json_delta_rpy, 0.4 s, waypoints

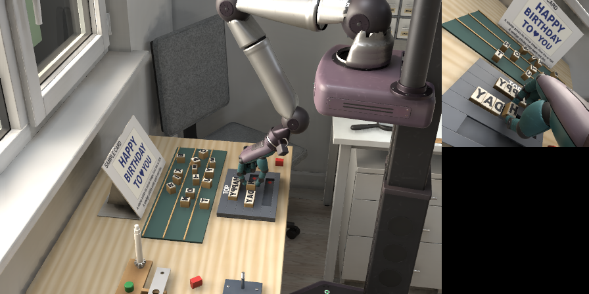R 323 4 42, 0 0 -100, 99 14 0, 11, tips 15 30 124, 15 66 125, 6 45 63, -10 42 56, -22 42 51. Base. Camera 11 1352 986, 25 -82 -51, -96 -29 0

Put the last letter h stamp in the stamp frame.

{"arm": {"position": {"x": -0.6, "y": 0.0, "z": -4.8}, "grip": 0.00, "thumb": {"thumb_x": 0.9, "thumb_y": 12.1, "thumb_z": -3.4}, "index": {"index_x": 1.0, "index_y": -11.7, "index_z": -3.5}, "middle": {"middle_x": 0.0, "middle_y": -0.8, "middle_z": 0.5}, "ring": {"ring_x": 0.3, "ring_y": -0.1, "ring_z": 0.2}, "little": {"little_x": 0.4, "little_y": 0.0, "little_z": -0.1}}, "base": {"forward": -0.1, "left": 0.2, "turn_left": 0.0}}
